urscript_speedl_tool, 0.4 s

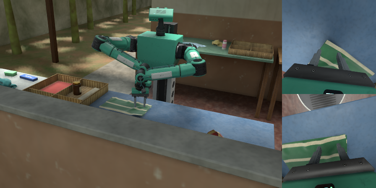R 31 830 1794, -2 100 1, 92 2 -40, 50. L 13 825 1637, 0 100 0, -100 0 -5, 50. Base. Camera 903, 1 41 91, 100 -2 0

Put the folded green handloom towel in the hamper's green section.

speedl(in_tool([-0.006, 0.074, 0.032, 0.03, 0.00, 0.00]), a=5) # right
rq_move(139) # right
speedl(in_tool([0.006, 0.018, 0.039, 0.00, -0.02, 0.72]), a=5) # left
rq_move(138) # left
set_base([0.000, 0.000, 0.000])
